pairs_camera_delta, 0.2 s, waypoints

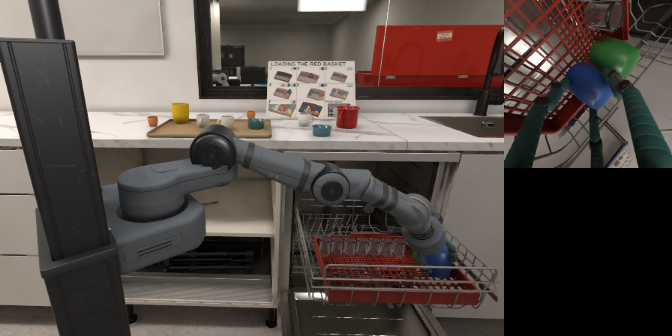R 577 283 946, 56 58 59, -18 -61 77, 77. Base. Camera 958, 0 -94 -33

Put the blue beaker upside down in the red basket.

position x=+1 y=+2 z=+1 rotation rx=+0.4 ry=+0.0 rz=+0.1 grip=-9 | base forward=+0 left=+0 turn_left=+0.0
